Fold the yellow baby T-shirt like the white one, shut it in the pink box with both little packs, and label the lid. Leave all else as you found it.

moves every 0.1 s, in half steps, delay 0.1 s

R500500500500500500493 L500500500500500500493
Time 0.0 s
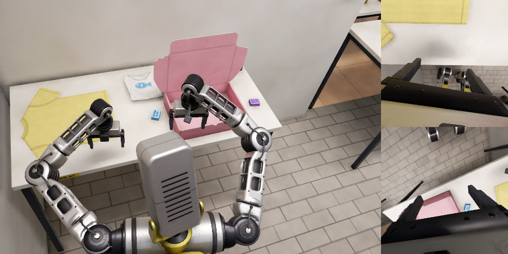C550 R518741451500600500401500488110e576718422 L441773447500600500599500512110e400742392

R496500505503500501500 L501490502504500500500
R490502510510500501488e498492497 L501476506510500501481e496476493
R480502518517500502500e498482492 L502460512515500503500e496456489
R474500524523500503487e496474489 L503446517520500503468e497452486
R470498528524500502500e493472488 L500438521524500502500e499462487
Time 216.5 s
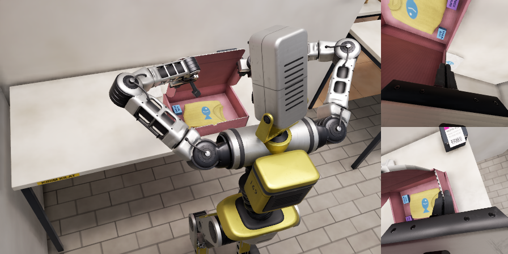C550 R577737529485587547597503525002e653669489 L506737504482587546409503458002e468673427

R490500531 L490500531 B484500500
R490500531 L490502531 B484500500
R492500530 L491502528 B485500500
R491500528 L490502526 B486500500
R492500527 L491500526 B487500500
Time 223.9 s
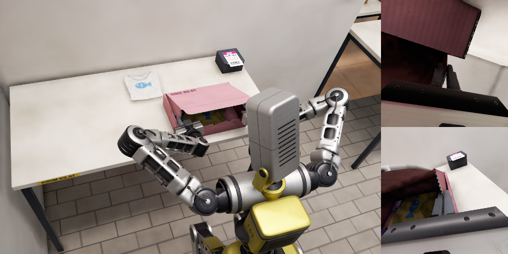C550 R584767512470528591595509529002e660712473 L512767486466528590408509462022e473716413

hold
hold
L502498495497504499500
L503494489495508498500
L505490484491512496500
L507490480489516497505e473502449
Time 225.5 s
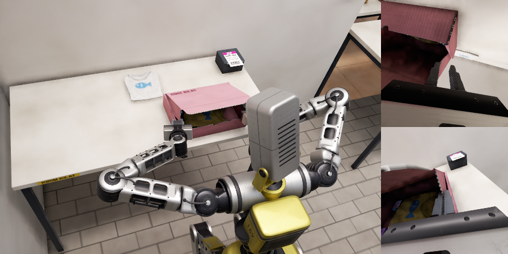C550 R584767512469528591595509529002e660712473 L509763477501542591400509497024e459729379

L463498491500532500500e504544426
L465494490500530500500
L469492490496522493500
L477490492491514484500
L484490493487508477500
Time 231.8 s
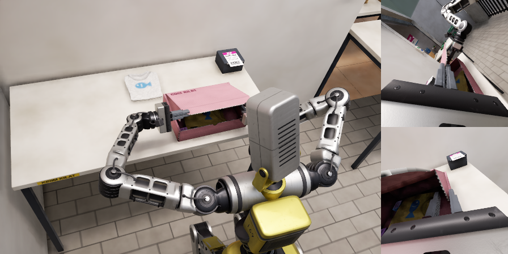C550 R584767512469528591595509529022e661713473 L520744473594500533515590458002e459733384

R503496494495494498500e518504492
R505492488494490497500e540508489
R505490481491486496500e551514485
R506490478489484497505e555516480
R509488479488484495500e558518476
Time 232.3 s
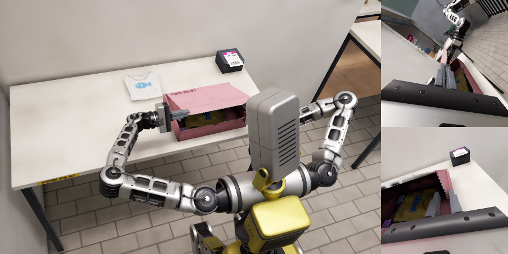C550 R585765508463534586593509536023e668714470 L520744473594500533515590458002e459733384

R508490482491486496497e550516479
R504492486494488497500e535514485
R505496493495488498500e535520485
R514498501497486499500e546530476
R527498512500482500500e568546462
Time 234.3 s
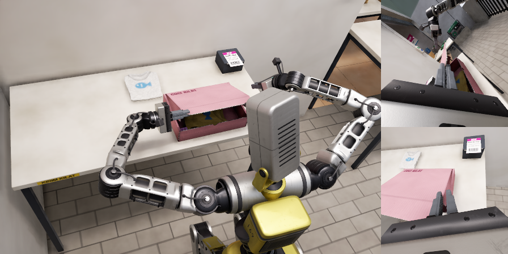C550 R588737513454570555579504561004e683706457 L521744473594500533515590458002e459733384

R425504489491506489495
R427508489491506489500
R437508490492504491500
R452508493494504494500
R473506497498502497500
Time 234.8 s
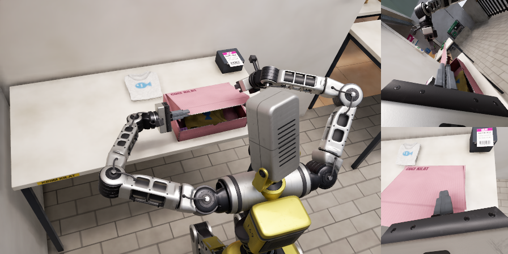C550 R569739510465578551582500557000e660697463 L521744473594500533515590458002e459733384

R488502500
R498500501
hold
hold
L500502500508500502500
L501506497516500505500
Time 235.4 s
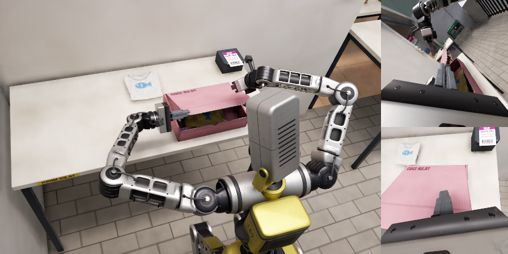C550 R567739510466579551583500556000e656696464 L521744473594500533515590459002e459733384

L501508497523500508500
L501510497528500509500
L501510497532500512500
L501512497535500513500
L501512497535500513500
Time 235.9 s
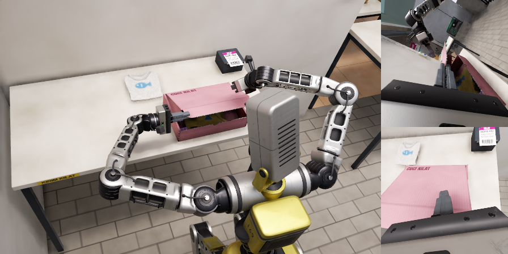C550 R567739510466579551583500556000e656696464 L521746473594500533506598480002e458735384

L500512500535500513500
L500512500535500513500
L500512500536500512500
L499512503535498510500
L499512503534498511500e500502500
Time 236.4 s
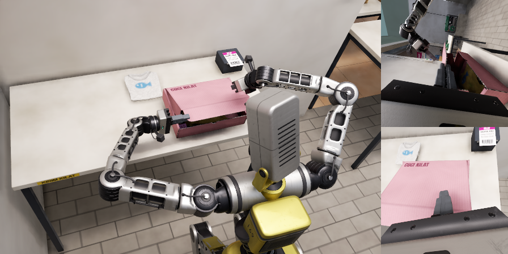C550 R567739510466579551583500556000e656696464 L521750472594501533496599511002e458737384

L499514503535500513500
L501516502537502513500
L499518503537500513500
L499518503539498512500
L498518504539498512500
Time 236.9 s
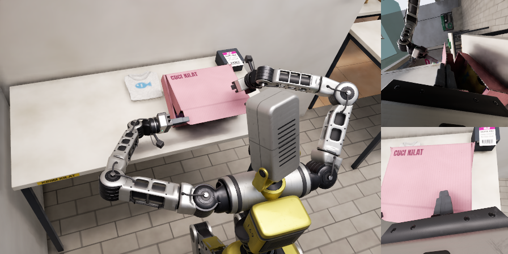C550 R567739510466579551583500556000e656696464 L521754473594501533485590541002e458739385

L498518504537500513500
L498518504537500513500
L498516504537500513500
L497516506539500512500
L498514508539500512500
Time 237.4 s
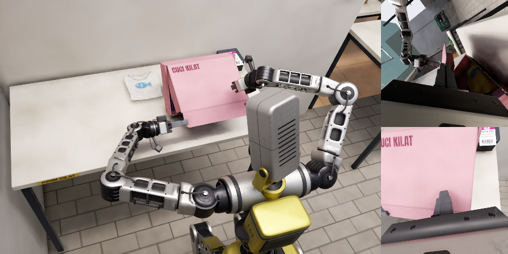C550 R567739510466579551583500556000e656696464 L520759474594501533475569567002e458742386

L498512508539500512500e501506511
L498512508540500514500e501502511
L496510509539500512500
L498510508539500512500
L496510509539500512500
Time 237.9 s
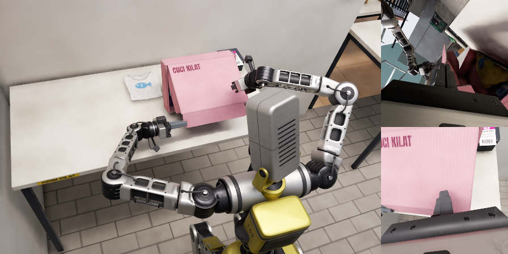C550 R567739510466579551583500556000e656696464 L519763477594501533469540586002e459744389

L496510509537500513500
L498508508529500511500
L498504505522498506500
L499502503514498504500
L500500500505500502500
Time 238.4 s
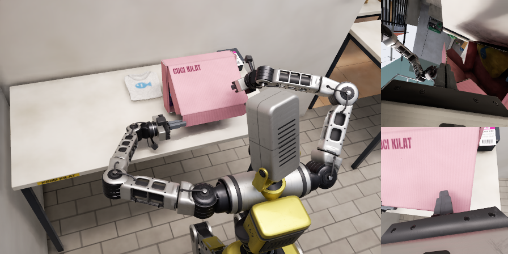C550 R567739510466579551583500556000e656696464 L519766478594501534466515593002e459746390

hold
hold
hold
R518494504
R536488507500498500500e534500490
R556484510500496500500
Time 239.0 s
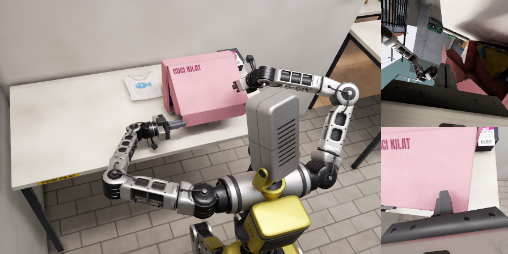C550 R569738510466579551582500557000e657696464 L518766478594501534466514593002e459746390

R568484510500494500500
R574486509500492500500
R577490507500492500500
R575496503500492500500
R574498502499490498500
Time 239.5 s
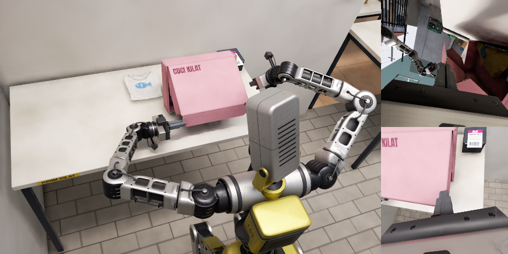C550 R588735512462579549579500562000e673701460 L518766478594501534466514593002e459746390

R576500501499490498500
R577502502500490500500e558536472
R576508501500488500500e556538468
R575512499500488500500
R576516496499488498500
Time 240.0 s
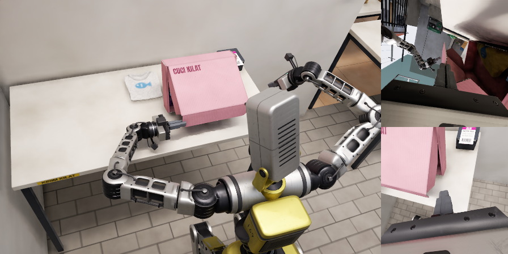C550 R609736512457579544572500570000e690711453 L518766478594501534466514593002e459746390

R575518494499488498500
R573520491500488500500
R573524486500490500500
R571528483500490500500
R567534480500490500500
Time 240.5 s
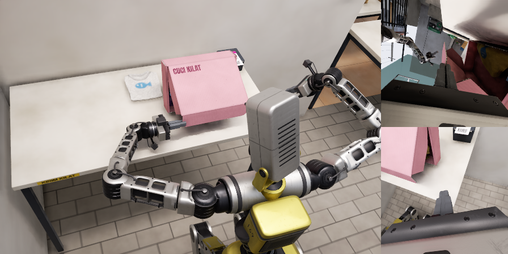C550 R629741510453579540564499577000e702725444 L518765478594501534466514593002e459746390

R561542477499492498500
R553546477497494499500
R540540482500496500500
R524528486500496500500
R511514491
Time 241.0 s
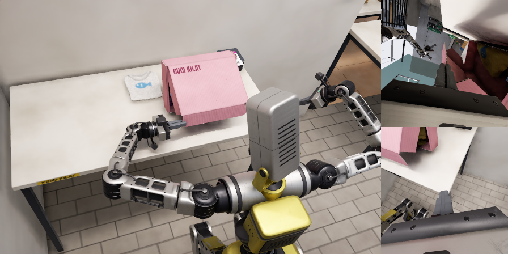C550 R642752504450579537559499581000e709740433 L519765478594501534466514593002e459746390

hold
hold
hold
L500496500
L500492500
L500488500
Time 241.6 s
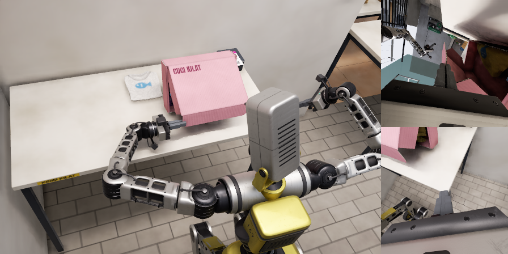C550 R643753504450579536558500581000e709741432 L519765478594501534466514593002e459746390

L500488500
L500490500
L500490500
L500492500
L500494500
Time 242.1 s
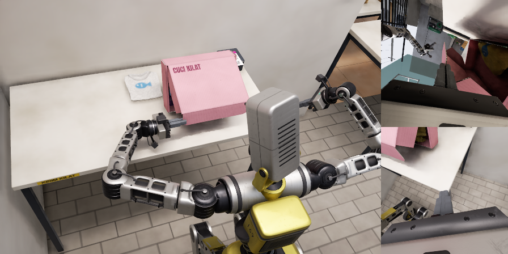C550 R643753504450579536558500581000e709741432 L519763478594501534466514593002e459745390

hold
hold
hold
L502498499497500499500
L502496496491500496500
L502494496483500494500
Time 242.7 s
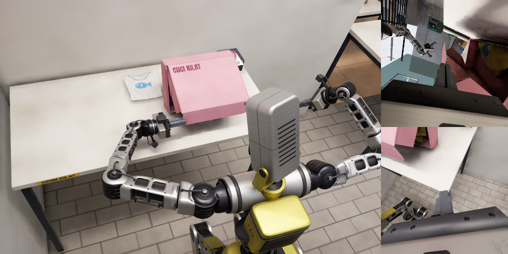C550 R643753504450579536558500581000e709741432 L519762478594501534466517593002e459745390

L501490497479500491500
L502490499476500490500
L502490499476500490500
L500490500476500490500
L498488501476500490500e498486501
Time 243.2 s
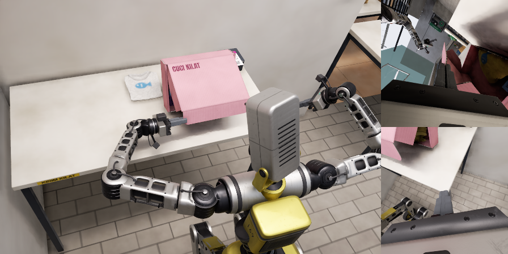C550 R643753504450579536558500581000e709741432 L519759478594501534468539587002e459744389

L498486504475500489500
L497486506475500489500
L498484508476500490500
L496484509476498490500
L495484512474498490500
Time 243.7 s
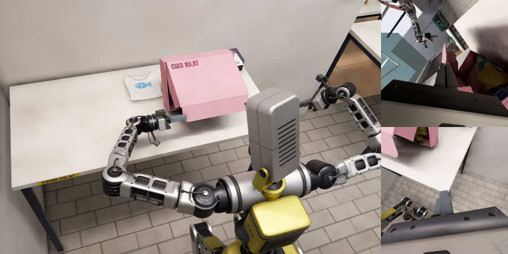C550 R643753504450579536558500581000e709741432 L519756479594501533473560575002e459741390

L493484516474498490500
L492484518476500490500
L492484518476498490500
L494484517475498489500
L495482519475498489500
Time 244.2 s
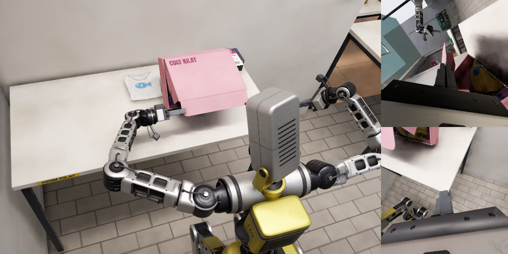C550 R643753504450579536558500581000e709741432 L517751483594501533479579558002e460739394

L495482519474498490500
L495482519474498490500
L494482522474500490500e507484517
L494482522475500489500e508482518
L494482522475500489500
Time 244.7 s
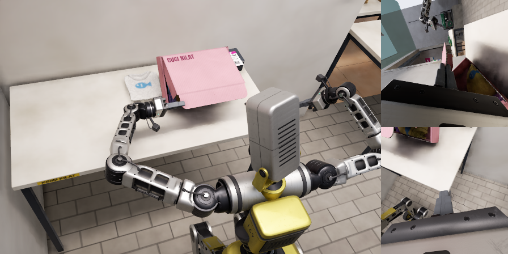C550 R643753504450579536558500581000e709741432 L515746489594501533486592537002e461736398

L493480525474500490500
L491482526474500490500
L491484526474500490500
L491486526474500490500
L490486526474498490500
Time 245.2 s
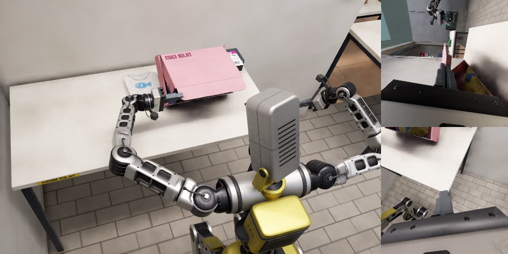C550 R643753504450579536558500581000e709741432 L513741495594500533495599515002e464733405

L491488528474498490500
L490488531474498490500
L490488531474500490500
L488490532474500490500
L488492532474500490500
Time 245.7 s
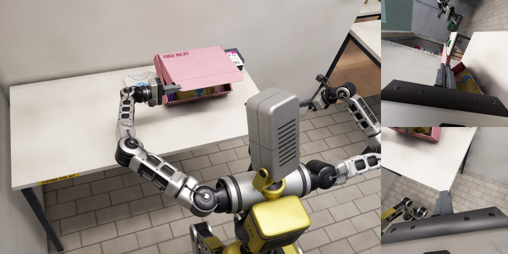C550 R643753504450579536558500581000e709741432 L510738503594500533503600491002e468731413

L490494531474498490500
L491496526479498491500
L494498517485500494500
L498498508
hold
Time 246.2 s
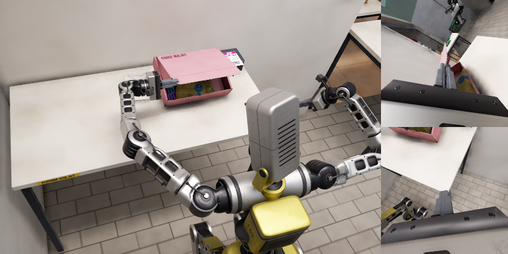C550 R643753504450579536558500581000e709741432 L508736510594500533509596473002e474731421

L502500499499500498500
hold
hold
L498498501494500497500
L499496503488500495500
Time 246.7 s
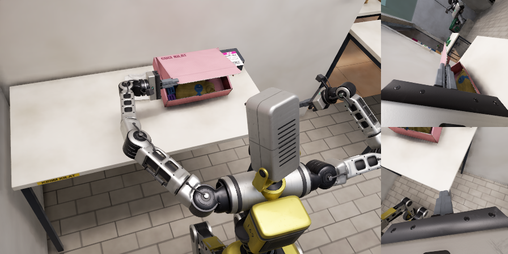C550 R643753504450579536558500581000e709741432 L508736510594500534510596473002e474731421

L499496503483500494500
L499496503479502491500
L499498498476502490500
L503500494477500492500e496488493
L505500481482500492500
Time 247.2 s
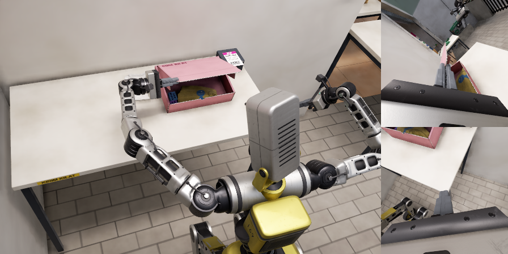C550 R643753504450579536558500581000e709741432 L508735510594500533515589457002e475731422

L509502472487500493500
L511502466491500496500
L513500465494500497500
L512498464494502497500
L511496466494502497500
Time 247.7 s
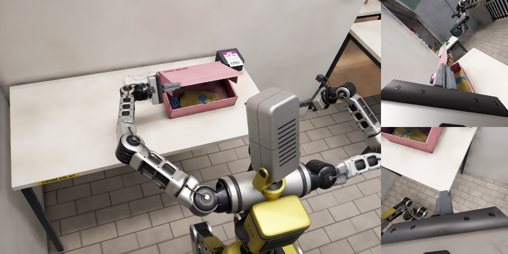C550 R643753504450579536558500581000e709741432 L511735502594500534519584449002e469728413

L509496474
L506496483
L502498492497502499500
hold
L500500500499500498500
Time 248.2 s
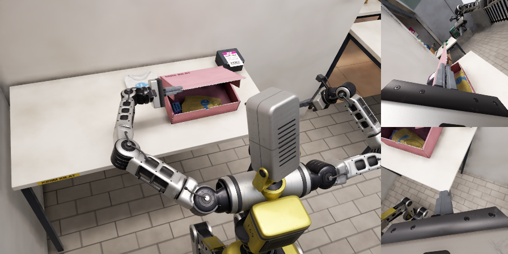C550 R643753504450579536558500581000e709741432 L512735497594500533519582446002e466727407

hold
hold
L501502497505500502500
L501506497514500504500
L502508496520500507500
L502510496526500509500e499500498
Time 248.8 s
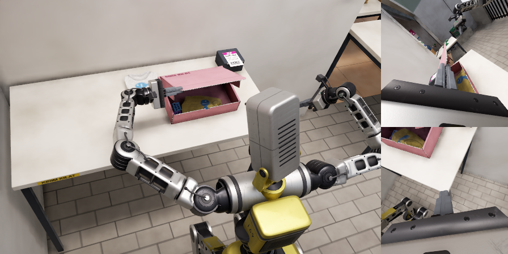C550 R643753504450579536558500581000e709741432 L512735497594500534517586453002e466727407

L502512495528500509500e497504499
L500512496529500511500
L501512497529502511500
L499512498528502509500
L501512497528500509500
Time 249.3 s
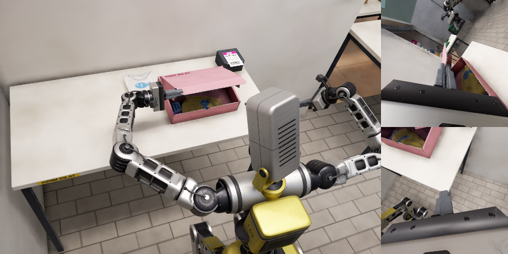C550 R643753504450579536558500581000e709741432 L513738496594500533508597477002e465729406

L501512497529500511500
L501510497529500511500
L502510496528500509500
L505510488526500509500
L507508480523500508500
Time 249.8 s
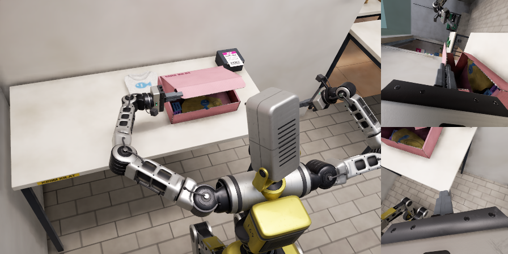C550 R643753504450579536558500581000e709741432 L513741495594501533499600503002e464732405

L509504472514500504500
L513502465507500501500
L513500463
L511500462500502500500e491494468
L511496462496502498500
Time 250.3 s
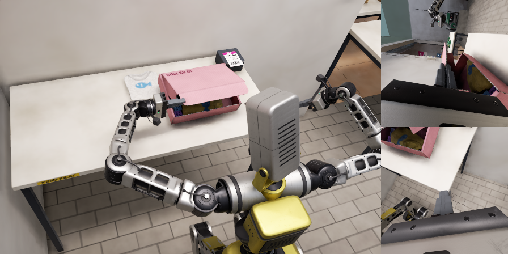C550 R643753504450579536558500581000e709741432 L516743486594500534496599511002e461734397

L512494464491500496500
L512490468484500493500
L510488476479502491500
L506486485474502490500
L502488492473502488500
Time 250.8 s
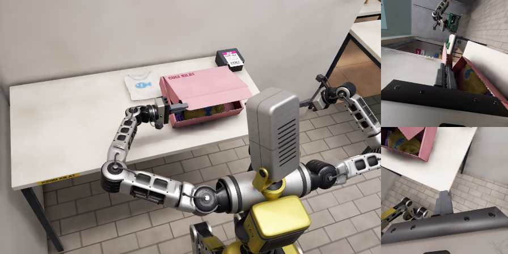C550 R643753504450579536558500581000e709741432 L519740478594500534501600497002e459732389

L501488497473502488500
L502488499471502489500
L502488499470500487500
L501488502471500489500
L498490504473500488500
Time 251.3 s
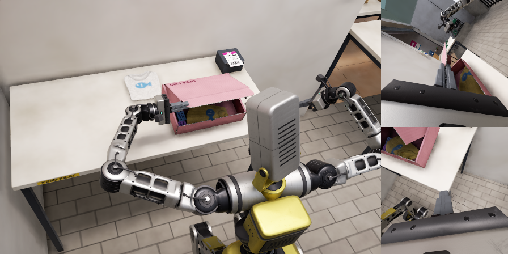C550 R643753504450579536558500581000e709741432 L519737478594500533510595470002e459731388

L499490503474500490500e503486501
L499492503479500491500
R500500500 L499494503484500493500
hold
hold
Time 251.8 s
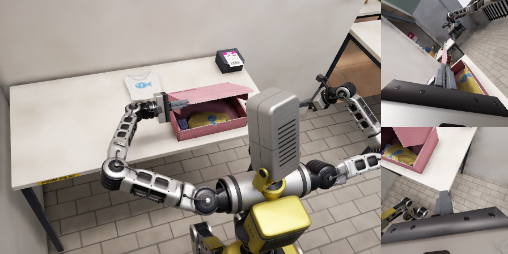C550 R643753504450579536558500581000e709741432 L519735479594500533517586452002e460728389

L500500500499500498500
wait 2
R483502494500506500500 L499498503496500498500
R464504486500510500514 L498494504494500497500
R445506480500514500509 L497490506493500495500
R433508478500518500507 L495488507490500494500
